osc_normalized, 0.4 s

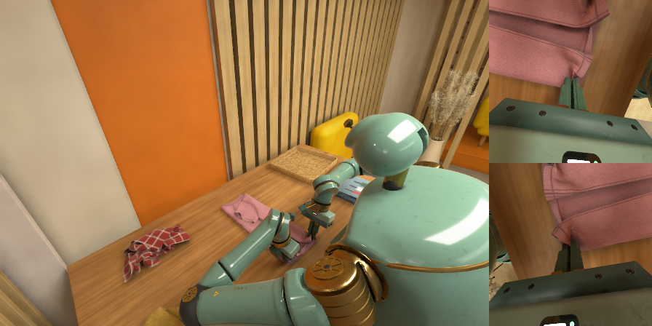R 359 -67 783, 0 26 -96, 100 1 0, 3. L 364 78 782, 0 -26 -97, -100 0 0, 2. Base. Camera 37 504 1477, 67 -55 -50, -66 -75 -6

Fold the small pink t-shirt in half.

[0.012, -0.003, 0.269, 0.000, 0.000, 0.000, 1.00, 0.012, -0.003, 0.277, 0.000, 0.000, 0.000, 1.00, 0.000, 0.000, 0.000]
